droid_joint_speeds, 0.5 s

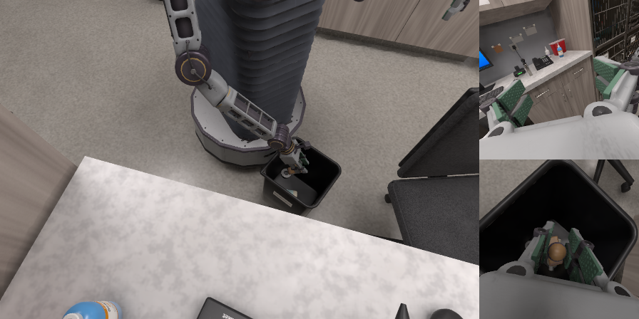R joints 21 12 -70 50 -149 18 0, 468 -9 347, 36 39 -85, 74 -68 0, 29. L joints 7 21 7 129 -84 75 -42, 474 120 1070, 26 -96 -7, -96 -26 -3, 112. Torso joints 270. Camera 787 -483 1458, -38 21 -90, 48 88 0

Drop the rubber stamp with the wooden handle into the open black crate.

[0.01, 0.00, -0.01, -0.01, 0.02, 0.00, -0.01, 0.83, 0.00, 0.00, 0.00, 0.00, 0.00, 0.00, 0.00, 0.00, 0.000]
